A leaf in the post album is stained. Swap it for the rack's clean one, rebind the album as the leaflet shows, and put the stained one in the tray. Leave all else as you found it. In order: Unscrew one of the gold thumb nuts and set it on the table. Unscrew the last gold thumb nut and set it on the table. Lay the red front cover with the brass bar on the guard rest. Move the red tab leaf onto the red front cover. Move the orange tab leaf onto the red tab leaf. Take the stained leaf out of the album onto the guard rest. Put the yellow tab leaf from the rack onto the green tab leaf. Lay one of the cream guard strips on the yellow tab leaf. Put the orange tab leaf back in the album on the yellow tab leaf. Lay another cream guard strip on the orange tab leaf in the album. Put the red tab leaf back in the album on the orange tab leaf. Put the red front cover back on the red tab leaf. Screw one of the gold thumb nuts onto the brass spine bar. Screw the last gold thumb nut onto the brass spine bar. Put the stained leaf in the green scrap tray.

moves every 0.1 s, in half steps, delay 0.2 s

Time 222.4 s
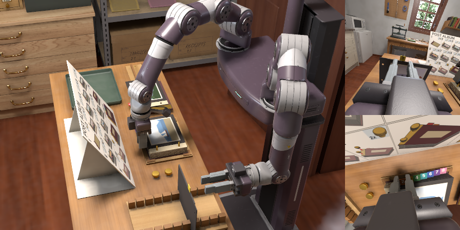C539 R477804592500600500474500596018e511698626 L527773513403501474474500597028e583705531

R502482503
R502478503
R502478503
R501478502
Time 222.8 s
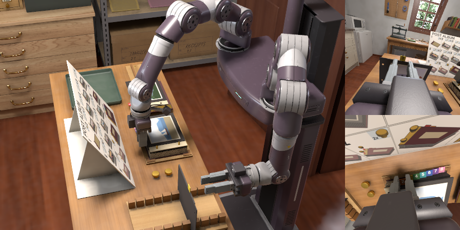C539 R477801592500600500474500596018e512696627 L526773513403501474474500597028e583705531

R501482502
R502486503
hold
R501496502
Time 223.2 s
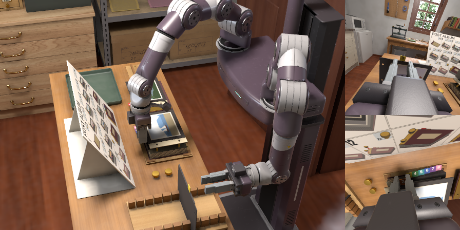C539 R477797592500600500474500596018e513693628 L527773513403501474474500597028e583705531

hold
hold
R499498510
R498496520
R495496531
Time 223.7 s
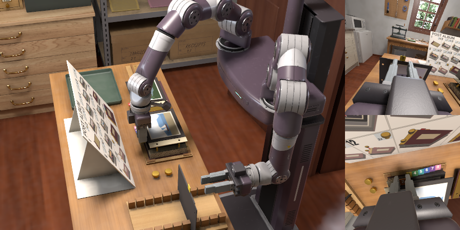C539 R477797592500600500474500596018e513693628 L527773513403501474474500597028e583705531

R493498541
R491498549
R490498554
R487498558
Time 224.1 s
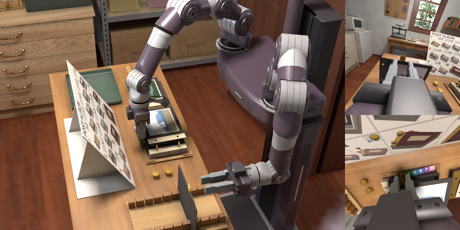C539 R476797596500600500474500596018e512691631 L527773513403501474474500597028e583705531

R486498561
R487498563
R489498562
R486498561
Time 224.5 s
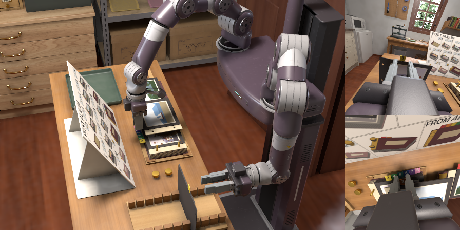C539 R472797610500600499474500596018e509688637 L527773513403501474474500597028e583705531

R488498560
R488498560
R488498560
R486498561
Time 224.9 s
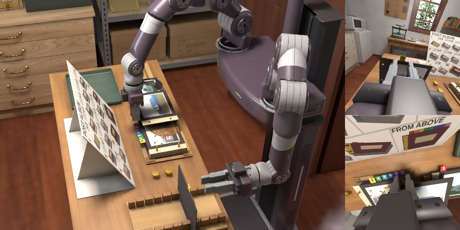C539 R469797623500600500474500596018e506685645 L527773513403501474474500597028e583705531

R486498561
R488498560
R488498560502502499500
R487500558
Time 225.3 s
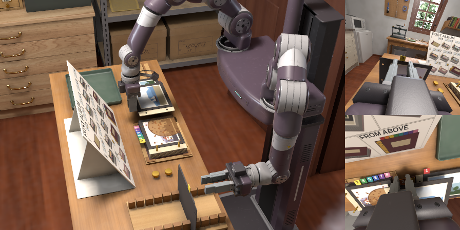C539 R466797636500600500474500596018e504684652 L527773513403501474474500597028e583705531

R489504557
R489508550
R493512543500500500500
R493516541
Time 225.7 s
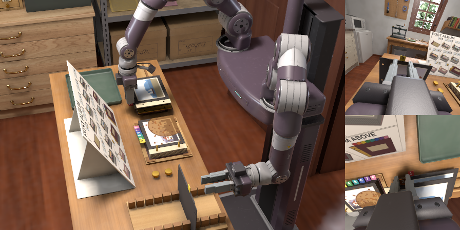C539 R463797649500600500474500597018e501684660 L527773513403501474474500597028e583705531

R494518538
R492518534
R493516532
R498514524
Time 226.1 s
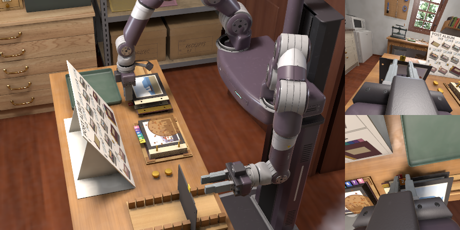C539 R461801658501600500474500597018e498687665 L526773513403501474474500597028e583705531

R500512516
R500512509
R500510504
R501506502
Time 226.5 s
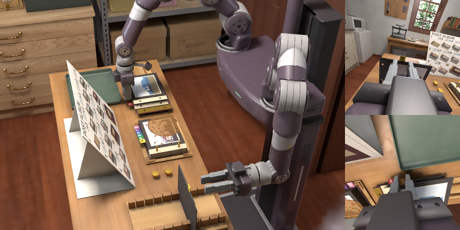C539 R459805663500600500474500597018e496689668 L526773513403501474474500597028e583705531

R501502502500500500515
R501498502500500500510
hold
hold
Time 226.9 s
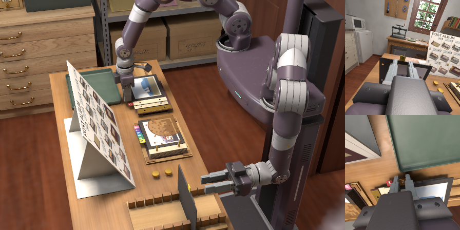C539 R459807663500600500474500597018e496691668 L526773513403501474474500597028e583705531

R503496501
R503488501
R502480499
R502476496
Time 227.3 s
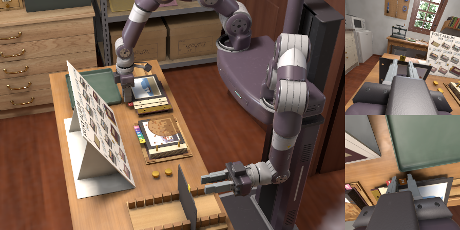C539 R459806663500600500474500597028e496691668 L526773513403501474474500597028e583705531

R505476493
R510470481
R513464467
R518466455
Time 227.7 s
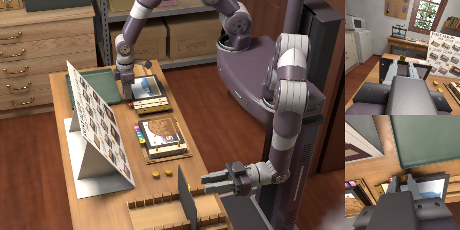C539 R460802662500600500474500597028e498687668 L527773513403501474474500597028e583705531

R522476446
R528488436
R531496425
R535498416
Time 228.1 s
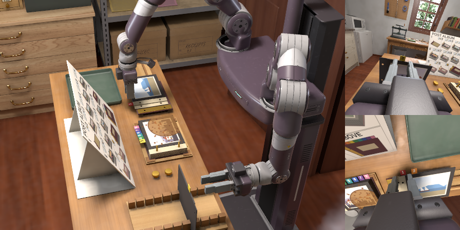C539 R463795652500600500474500597028e502682662 L527773513403501474474500597028e583705531

R538498409
R539500406
R537500407498498501500
R536500410
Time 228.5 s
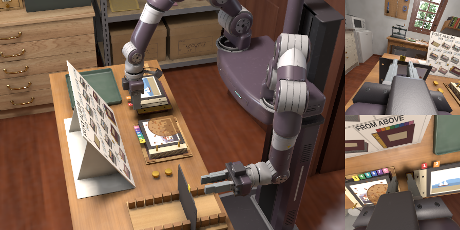C539 R471794634500600501474499597028e507681651 L526773513403501474474500597028e583705531

R534498411
R531500422
R527500434
R520500454
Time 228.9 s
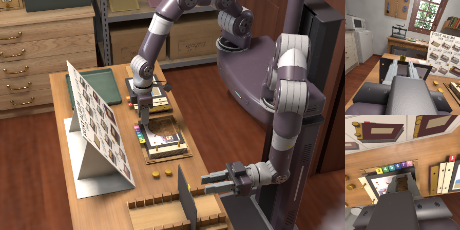C539 R479794613500600501474499596028e513683639 L527773513403501474474500597028e583705531

R514498471
R506498487
hold
hold
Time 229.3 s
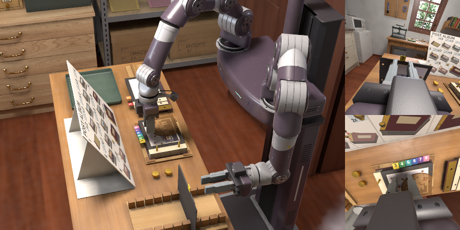C539 R483795602500600501474499596028e516685633 L527773513403501474474500597028e583705531

hold
R501498502
R497502499
R488508495
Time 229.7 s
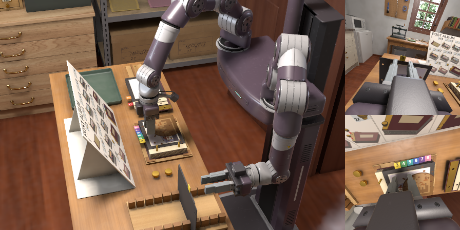C539 R483795601500600500474500596028e516685632 L527773513403501474474500597028e583705531

R480516489
R470524485
R470526485
R479524487
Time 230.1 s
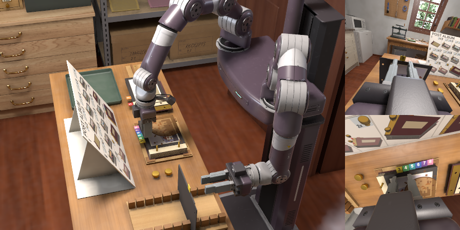C539 R481797599500600500474500596028e514688631 L527773513403501474474500597028e583705531

R489522493
R497520499
R499514503
hold
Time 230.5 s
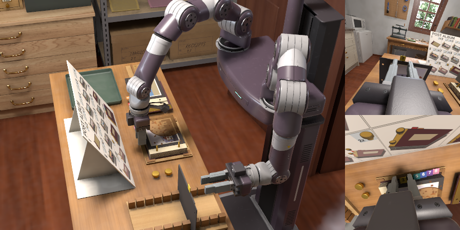C539 R475803596500600500474500596028e511696629 L526773513403501474474500597028e583705531

hold
R501500502500500500472
hold
hold
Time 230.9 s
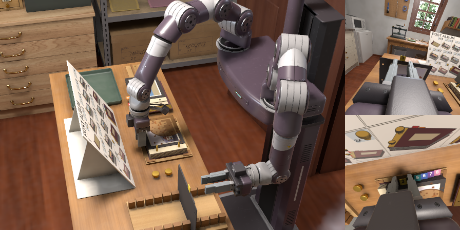C539 R475805596500600500474500596028e510697629 L527773513403501474474500597028e583705531

hold
R501498502
R501492502
R501486502
R501480502
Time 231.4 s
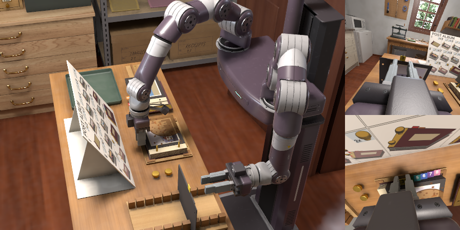C539 R475804596500600500474500596018e510697629 L527773513403501474474500597028e583705531

R504476502
R504476502
R501476502
R501478502
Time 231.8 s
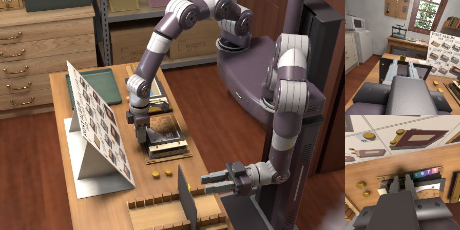C539 R475801596500600500474500596018e511694629 L527773513403501474474500597028e583705531

R501482502
hold
hold
hold
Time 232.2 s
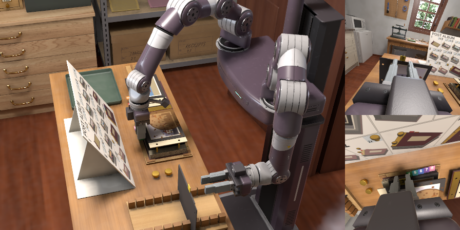C539 R475796596500600500474500596018e512692630 L527773513403501474474500597028e583705531

hold
R499498510
R498498520
R495496531
R492496539
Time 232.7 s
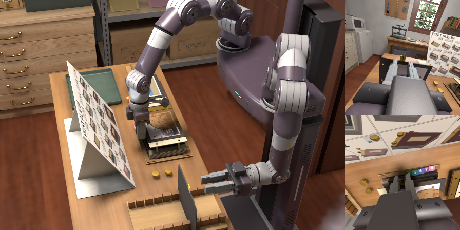C539 R475797597500600500474500596018e512691631 L527773513403501474474500597028e583705531

R490496547502500499500
R488498555503500501500
R487498558503500501500
R488496560
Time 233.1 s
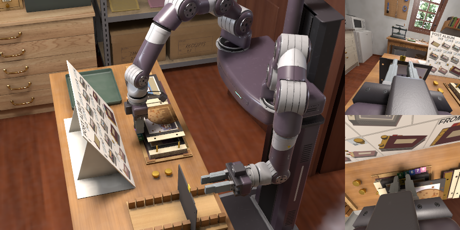C539 R473796605500600500473500596018e510689635 L527773513403501474474500597028e583705531

R489496562503500501500
R489498562
R486496561503500501500
R488498560
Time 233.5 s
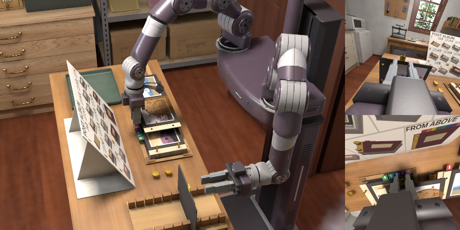C539 R470796618499600502473498596018e508686641 L527773513403501474474500597028e583705531

R488498560504500500500
R486496561
R486496561
R486498561503502501500
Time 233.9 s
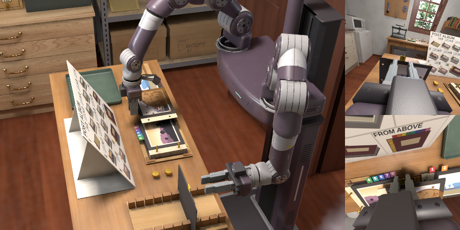C539 R467796631499600503473497596018e506685648 L527773513403501474474500597028e583705531

R488498560
R488496560
R488496560503500501500
R488498560
